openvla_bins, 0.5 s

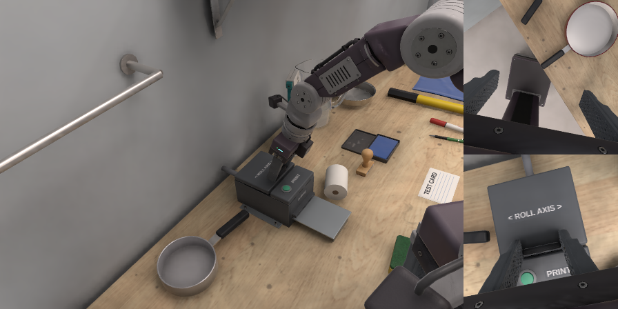R 120 37 900, -15 61 78, 62 -55 55, 50. L 166 172 267, 12 76 64, -11 -63 77, 110. Camera 740, -11 -76 -64

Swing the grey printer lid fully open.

123 117 122 129 128 129 108 128 128 128 128 128 128 255
